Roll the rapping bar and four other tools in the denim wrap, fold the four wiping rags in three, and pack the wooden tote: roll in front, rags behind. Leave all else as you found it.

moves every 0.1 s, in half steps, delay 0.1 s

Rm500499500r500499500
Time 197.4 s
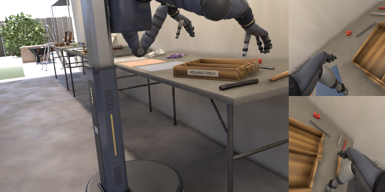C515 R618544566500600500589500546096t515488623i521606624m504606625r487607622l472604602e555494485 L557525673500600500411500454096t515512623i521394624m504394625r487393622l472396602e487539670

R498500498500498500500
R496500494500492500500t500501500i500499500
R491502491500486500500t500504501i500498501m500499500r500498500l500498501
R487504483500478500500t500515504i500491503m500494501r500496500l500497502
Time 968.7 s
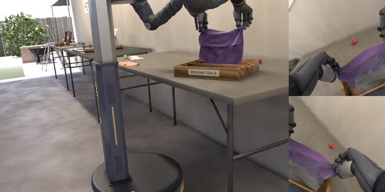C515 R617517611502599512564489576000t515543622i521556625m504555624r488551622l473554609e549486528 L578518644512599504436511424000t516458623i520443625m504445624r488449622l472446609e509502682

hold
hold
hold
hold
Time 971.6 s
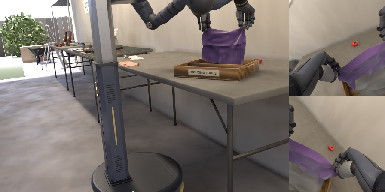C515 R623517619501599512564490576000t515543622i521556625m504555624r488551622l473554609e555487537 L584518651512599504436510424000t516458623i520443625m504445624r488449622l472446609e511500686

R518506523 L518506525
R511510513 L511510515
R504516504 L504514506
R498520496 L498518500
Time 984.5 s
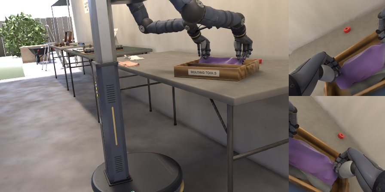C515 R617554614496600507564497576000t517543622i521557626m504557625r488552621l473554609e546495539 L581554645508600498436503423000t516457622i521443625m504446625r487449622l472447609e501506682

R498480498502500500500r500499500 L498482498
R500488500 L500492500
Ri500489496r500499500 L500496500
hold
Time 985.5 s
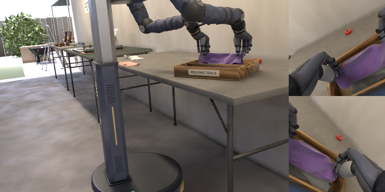C515 R617549613497600509564494576000t517543623i522557626m504556625r488551621l473553609e546494536 L580549645509600499436505424000t517457622i522443625m504446624r487449622l472447609e501506682

R502456500504500496500 L498458504506500496500e511494509
R500448500506500496500 L498450502506500496500
R500444500506500496500 L500446504506500496500
R500442502508500493500 L500442502506500496500
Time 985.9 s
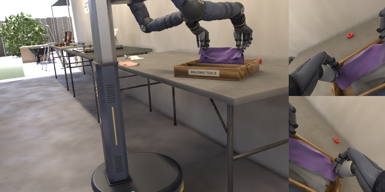C515 R617540613500599512564491576000t517543623i522557626m504556625r488551621l473553609e546492533 L580541645512599502436510424000t517457622i522443625m504446624r487449622l472447609e503505683

R502442502508500493500 L500438504508500493500
R504440504510500493500 L502438506509500491500
R507438508511500491500 L507438510511500491500e527486508
R507436512511500489500 L509436511513500491500e529484510
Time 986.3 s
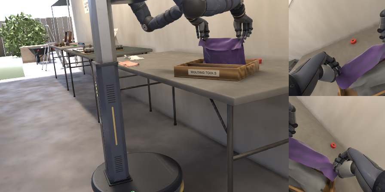C515 R618528614505598518564483575000t517543623i522557626m504556625r488551621l473553609e546490530 L581528646517598508437517425000t517457622i522443625m504446624r487449622l472447609e505504684

R509436513513500489500 L509436513513500489500e527484510
R509438513513500489500 L507440512513500489500e525484506
R509444509511500491500 L507446510511500491500
R507456508510500493500 L504458506510500493500
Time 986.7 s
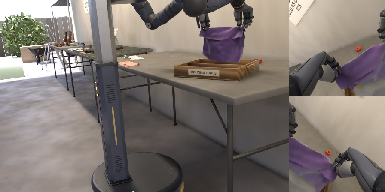C515 R620514617513596527562471573000t517543623i522557626m504556625r488551621l473553609e546489529 L583514649524595517438529427000t517457622i522443625m504446624r487449622l472447609e511500686

R504472506506500496500 L502474504506500496500e501500492
R502488502504500498500 L502488502e495506492
R500496500
hold
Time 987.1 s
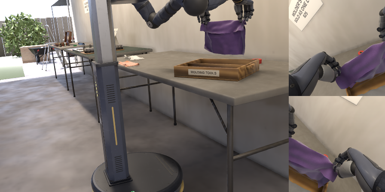C515 R621508618516594531561466572000t517543622i522557626m504556625r488551621l473553609e547488528 L584508650528594521439534428000t517457622i522443625m504446624r487449622l472447609e513499685

hold
hold
hold
hold
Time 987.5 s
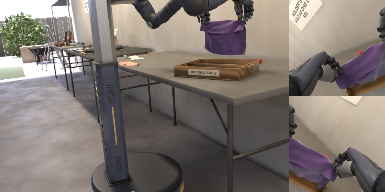C515 R621508618516594532561465572000t517543622i522557626m504556625r488551621l473553609e547488528 L584508650528594521439534428000t517457622i522443625m504446624r487449622l472447609e513500685

hold
hold
hold
hold
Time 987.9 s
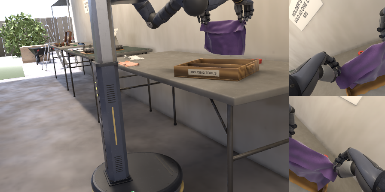C515 R621508618516594532561465572000t517543622i522557626m504556625r488551621l473553609e547488528 L584508650528594521439534428000t517457622i522443625m504446624r487449622l472447609e513500685

B500500506
B500500517
B500500533
R500500506 L498500504 B500500547
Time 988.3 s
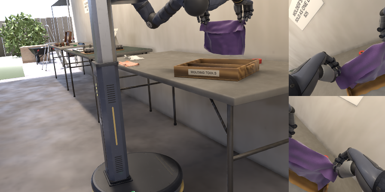C515 R621508621515593532559465573000t517543623i522557626m504556625r488551621l473553609e549488530 L583508652527594522441534427000t517457622i522443625m504446624r487449622l472447609e511500686

L498500506 B500500558
R498498506 B500500566
B500500572
L498498500 B500500575
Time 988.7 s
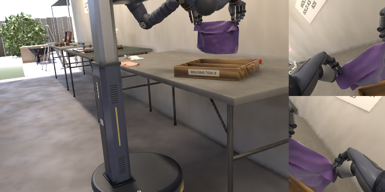C515 R619508646510594534547465581000t517543623i522557626m504556625r488551621l473553609e562488544 L576508671524594526453534418000t517457622i522443625m504446624r487449622l472447609e499500692

R498500500 B500500574
B500500570
B500500562
B500500552
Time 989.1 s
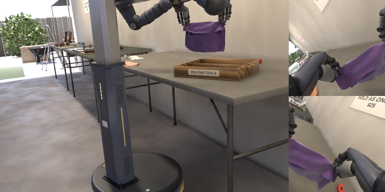C515 R608508677503594535528466590000t517543623i522557626m504556625r488551621l473553609e575489566 L561508692518594530472534410000t516457622i522443625m504446624r487449622l472447609e482500696

B500500540
R502500496 L502500496 B500500527
Rl500499500 B500500512
R504500496
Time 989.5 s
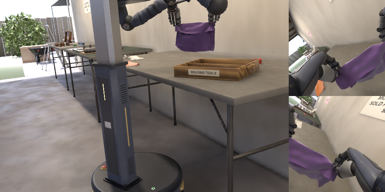C515 R600508694498594535517466592000t517543623i522557626m504556625r488551621l473553609e581489579 L551508703514594532484534407000t516457622i522443625m504446624r487449622l472447609e472500697

L502500498
hold
hold
R498498500
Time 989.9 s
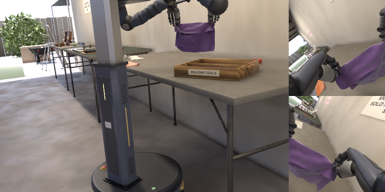C515 R600508694498594535516465592000t517543623i522557626m504556625r488550621l473552609e581488579 L551508703513594532484534407000t516457622i522443625m504446624r487449622l472447609e472500697

hold
hold
hold
hold
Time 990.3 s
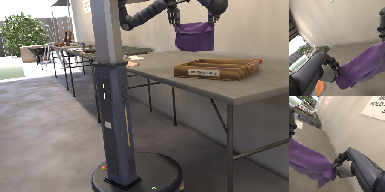C515 R600508694498594535516465592000t517543623i522557626m504556625r488550621l473552609e581488579 L551508703513594532484534407000t516457622i522443625m504446624r487449622l472447609e472500697

R496502502500504500500 L499502508500504500500
R492504507498508500500 L497506518498508500500
R485510515496514502500 L497510536496514502500
R480514524496520502500 L498514552496520502500
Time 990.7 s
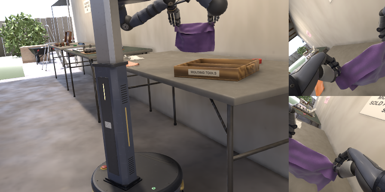C515 R599508695499594535519466592000t517543623i522557626m504556625r488550621l473552609e580489580 L551508705514594531481534408000t516457622i522443625m504446624r487449622l472447609e470500699

R476516526494524502500 L499516564496524502500
R476516526494526500500 L499518566496526502500
R476518526494526500500 L499516564494526502500
R476520526494526502500 L499516564494526502500e450480552
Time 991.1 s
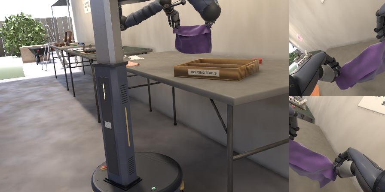C515 R595511700503595531534470589000t517543623i522557626m504556625r488551621l473552609e573496587 L551512717517595526465530411000t516457622i522443625m504446624r487449622l472447609e461499707

R478518526494528502500 L499514564496528502500
R478516526494528502500 L499516566496528502500
R478514526494526502500 L499516566494526502500
R478516526494526500500 L501516564494526502500
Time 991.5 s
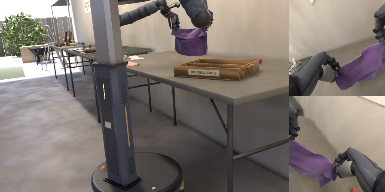C515 R590515705506596526552474581000t517543623i522557626m504556625r488550621l473552609e564502597 L551516730519596519447526419000t517457622i522443625m504446624r487449622l472447609e451494718

R478516526494526500500 L503516562494526502500
R480518524494524502500e477504542 L500516558494524502500
R485518519494518502500e494496531 L499518546494518502500
R491522513494512502500e503494520 L500524530494510502500
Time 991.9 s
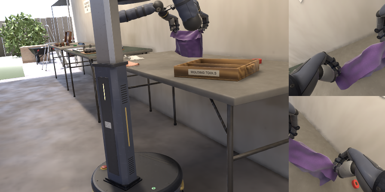C515 R586519710509597521567478571000t517543623i522557626m504556625r488550621l473552609e557505607 L551519743519597511433521429000t517457622i522443625m504447624r487449622l472447609e445488725

R497526508494506504500e509494511 L503526514496506504500
R500528502494502506500e512494503 L502526504496502506500
R498526496494500506500e508498497 L498524496494500506500
R495524492496500504500 L493522492494500504500
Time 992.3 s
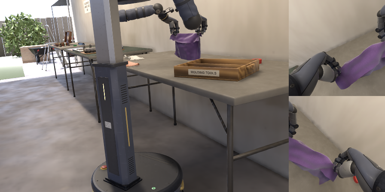C515 R584524712507598516572484568000t516543623i522557626m504556625r488550621l473552609e558503610 L551525748516598507428517432000t517457622i522443625m504447624r487449622l472447609e444487727

R487522489496500504500 L487522489496500504500
R483520485496500504500 L481522485
R479520482 L481522481498500502500
R478522480498500502500 L480520479496500502500e484502497
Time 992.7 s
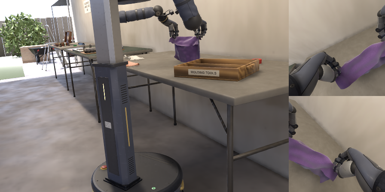C515 R582529710504599513572488568000t516543623i522557626m504556625r488550621l473552609e557504608 L549529745514599504428512432000t517457622i522443625m504447624r487449622l472447609e443488726

R480522479498500502500 L482522479
R481524481498500502500 L481522481
R479526482 L479524482500500502500
R478526480 L479524482
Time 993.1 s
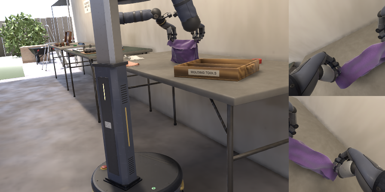C515 R578534705503599512572490568000t516543623i522557626m504556625r488550621l473552609e554506604 L545534741513599502428510432000t517457622i522443625m504447624r487449622l472447609e439489724

R478524480 L480524479498500502500
R481524481498500502500 L481524481
R481524481 L481524481
R481526483 L480526479
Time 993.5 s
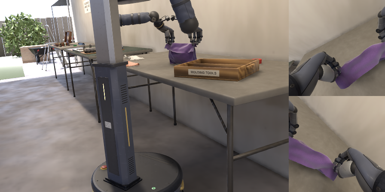C515 R573540701502599511572491568000t516543623i522557626m504556625r488550621l473552609e551508599 L540539737511599501428509432000t517457622i522443625m504447624r487449622l472447609e436491722

R481526481 L481526481
R481526481498500500500 L481526481498500502500
R480526479 L481526481
R481526481500500502500 L481528481
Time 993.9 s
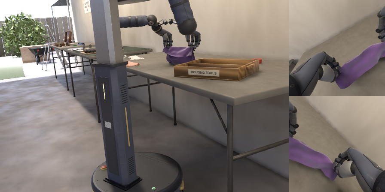C515 R569545697501599510572492568000t516543623i522557626m504556625r488550621l473552609e548509595 L536545733511599501428508431000t517457622i522443625m504447624r487449622l472447609e432493719

R481526481 L481526481
R483524485498500502500 L485524483498500502500
R489522491 L491522491e496502498
R496522498498500502500 L496522498498500502500e502500502
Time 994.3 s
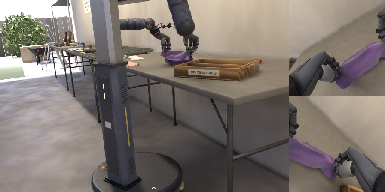C515 R565551694500600510572493569000t516543623i522557626m504556625r488550621l473552609e545510591 L532550729510600500428507431000t517457622i522443625m504447624r487449622l472447609e429495717

R504522506498500502500 L505522508498500502500
R513522511498500502500 L511522511496500502500
R519522515498500502500 L515524517
R521524518496500502500e518494523 L517526519498500502500
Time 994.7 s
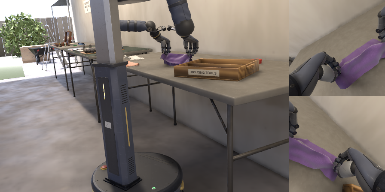C515 R566555694499600509573495569000t516543623i522557626m504556625r488550621l473552609e545510592 L533555730508600498428505431000t517457622i522443625m504447624r487449622l472447609e431495717

R520524521e518494525 L521524518498500502500
R520524521498500502500e522492524 L521524518498500502500
R519524519e520492523 L519524519
R519522517498500502500 L519520519
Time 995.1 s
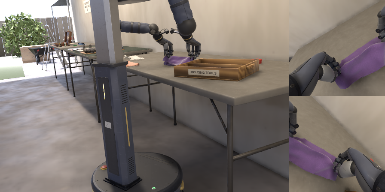C515 R570561698497600506573498569000t516543623i522557626m504556625r488550621l473552609e549509597 L537561734506600497427502431000t517457622i522443625m504447624r487449622l472447609e436496717

R519522517 L517520517498500502500
R517522519 L517522515
R517520517500500502500 L517522515
R515518513 L515520513
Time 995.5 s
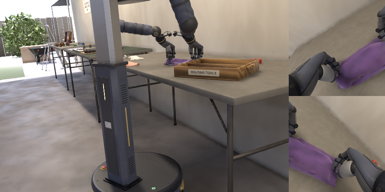C515 R574566702496600506573499569000t516543623i522557626m504556625r488551621l473552609e551507602 L541565738505600496427501431000t517457622i522443625m504447624r487449622l472447609e442496717

R513514509 L511514511
R506510506 L507508508
L502502504
R500500502
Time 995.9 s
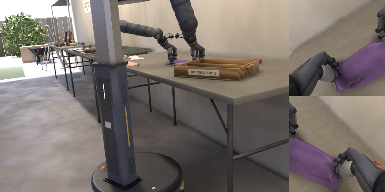C515 R577569704495600505573500569000t516543623i522557626m504556625r488551621l473552609e552507605 L543569740505600496427501431000t517457622i522443625m504447624r487449622l472447609e446496716

hold
hold
R502500500498500500500
L502500502498500502500m500503499
R502500500t500507497i499492497m500497498r500502500l500502500 L502502502t500493498i499507498m500501500r500499500l500498500
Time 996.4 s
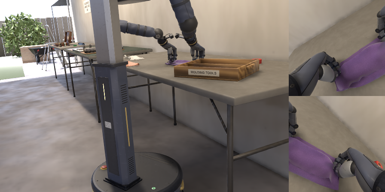C515 R577569705495600505573500569000t516543623i522557626m504556625r488550621l473552609e552507606 L543569740505600496427501431000t517457622i522443625m504447624r487449622l472447609e446496716

R502502500t499497500i499499499m500502500r500507500l499507500 L502502504t499503500i499501499m500496500r500493500l500494500
R504502500t499491502i499503500m500505501r500510500l500509500 L500504502t499509502i499497500m500493501r500490500l500491500
R504502502t499490502i500504500m500505501 L502502502t499510502r500492500l500493500
Rt499489501i500507500m500506500r500507500l500507500 L502500502t499511502i500493501m500494501r500493500l500493500
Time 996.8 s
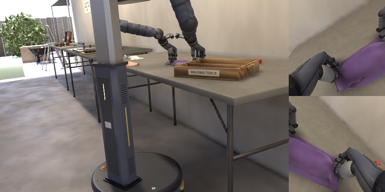C515 R577569705495600505573500569002t516540623i521557625m504558625r488557621l472558609e552507606 L544569741504600495427500431001t516460623i521443625m504443625r487443622l472442609e447496716

R502500504t499495500i500504500m500503500 L504500504t500506500i500496500
R502498504t500496500i500504500m500504500r500504500l500506500 L504498504t500505500i500495500m500496500r500496500l500495500
R504496504t500497500i500503500m500503500r500504500 L504496504t500502500i500498500
R506492506l500503500 L505490508t500502500i500497500m500497500r500497500l500497500
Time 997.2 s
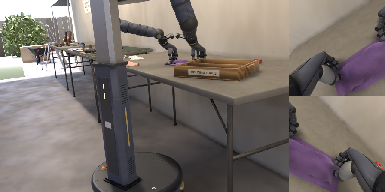C515 R578569706495600505573500569018t515531624i521563625m504563625r488564621l472565609e552506607 L544569741504600495427500431018t515470624i521437625m504437626r487436622l472435609e448495716

R509486507t500497500i500502500m500502500l500502500 L509484509t500502500i500498500m500497500l500497500
R509476507 L509476507t500502500m500498500r500498500
R504466506t500498500i500502500m500502500r500502500l500502500 L504468502t500503500i500498500m500498500r500498500l500498500
R496454498l500502500 L496456496
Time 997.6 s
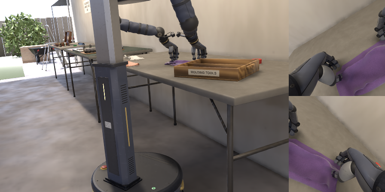C515 R579566707495600505573500569024t515527624i521566625m504566625r488567621l473569609e553506608 L546566743504600495427500431023t515472624i521434626m504434625r487433622l472431609e449494718

R487444489t500497500i500503500m500503500r500503500l500503500 L487444489t500503500i500497500m500497500r500497500l500497500e473488520
R481438481 L479436484e466486523
R476434478t500497500i500503500m500503500r500503500l500503500 L476434480t500503500i500497500m500497500r500497500l500497500e465486519
R476434480 L478434478e469488514
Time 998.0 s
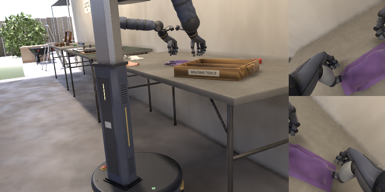C515 R577555705495600505573500569029t515525624i521569625m504569625r488569621l473571609e554506605 L544555741505600495427500431029t515475624i521431626m504431626r487430622l472428609e444492721

R481440481t500498500m500502500l500502500 L480440477i500498500e475488512
R487456485i500501500 L485456483r500499500e483490509
R491472489 L489472489
R494486496
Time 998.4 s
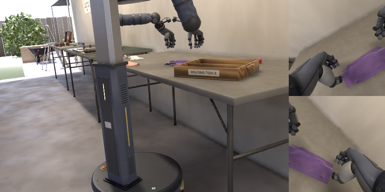C515 R573543701496600505573500569033t515523624i521571625m504571625r488571621l473574609e555506601 L539543736505600495427500431033t515477624i521429626m504429626r487428622l472427609e438490724

R498496500
L500500502
hold
hold
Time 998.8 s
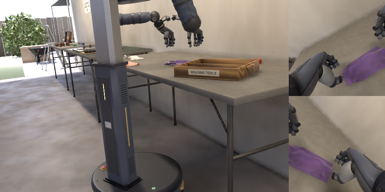C515 R573541701495600505573500569034t514522624i521571625m504572625r488571621l473574609e555506601 L539541736504600495427500431033t515477624i521429626m504429626r487428622l472427609e437489724

hold
B500500497
B500500487
B500500471
R502500498 L502500496 B500500456
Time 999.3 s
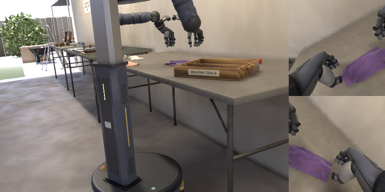C515 R573541699495600505573500568034t515522624i521571625m504572625r488571621l473574609e555506600 L540541735504600495426500432033t515477624i521429626m504429626r487428622l472427609e439489725

R504500496 L504500496 B500500444
L504500496 B500500435
R502500496 B500500429
B500500426
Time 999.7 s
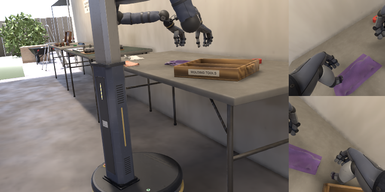C515 R585541682496600505583500556034t515522624i521571625m504572625r488572621l473574609e551506587 L558541723504600494417500444033t515477624i521429626m504429626r487428622l472427609e456489728

L500498500 B500500426
B500500430
B500500437
B500500447
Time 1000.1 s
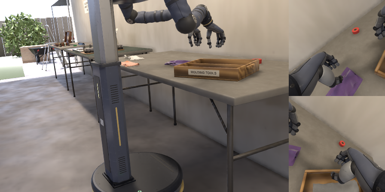C515 R597541655497600506593500536034t515522624i521571625m504572625r488572621l473574609e543506570 L579541701502600494407500464033t515477624i521429626m504429626r487428622l472427609e481489728

R498500502 B500500459
L498500502 B500500473
R498500504 B500500488
R498498504 L496500504
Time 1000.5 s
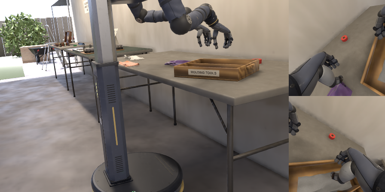C515 R601541639498600507597500524034t515522624i521571625m504572625r488572621l473574609e536506561 L589541686501600493403500476033t515477624i521429626m504429626r487428622l472427609e495489726

hold
hold
R500500500
hold
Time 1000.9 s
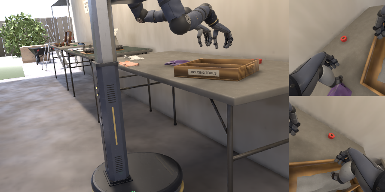C515 R601541639498600506597500524034t515522624i521571625m504572625r488572621l473574609e536506561 L589541686501600493403500476033t515477624i521429626m504429626r487428622l472427609e495489726

hold
hold
R502502494500496500500 L497502492500496500500
R507504485500490500500 L494504478500490500500
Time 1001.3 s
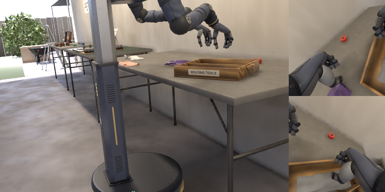C515 R601541639498600506597500524034t515522624i521571625m504572625r488572621l473574609e536506561 L589541686501600493403500476033t515477624i521429626m504429626r487428622l472427609e495489726

R514506473500482500500 L491506459500482500500
R521510462500476500500 L490508441500476500500
R525514456500472500500 L485510431500472500500
R525514454500470500500 L483512429500470500500
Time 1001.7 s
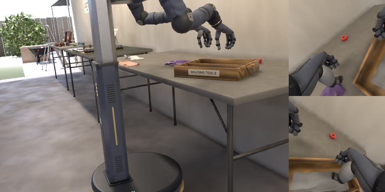C515 R603542634497600506594500535034t515522624i521571625m504572625r488572621l473574609e538504555 L587542679502600493406500465033t515477624i521429626m504429626r487428622l472427609e496494719

R527514454502468500500 L483514429502468500500
R527514456502468500500 L483514429502468500500e517528427
R529514454500470500500 L483514427500470500500
R529512454500470500500 L485512429500470500500
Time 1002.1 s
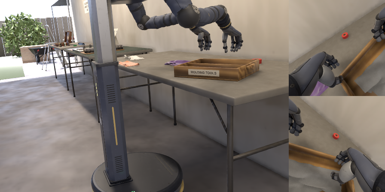C515 R609545624496600505583500556034t515522624i521571625m504572625r488572621l473574609e543499543 L583545663504600494417500444033t515477624i521429626m504429626r487428622l472427609e498501704

R529510456500470500500 L483514431500470500500
R523510458500472500500 L483512437500472500500
R516508469502480500500 L487510453500480500500
R511506479502488500500 L492506469500488500500
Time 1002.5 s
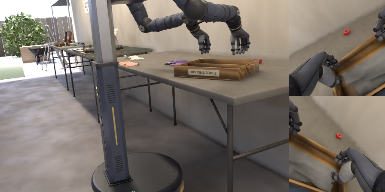C515 R615548615495600504569500573034t515522624i521571625m504572625r488572621l473574609e549492535 L580548649505600495431500427033t515477624i521429626m504429626r487428622l472427609e500505688

R505502490 L497502486
L500500496500498500500
hold
hold
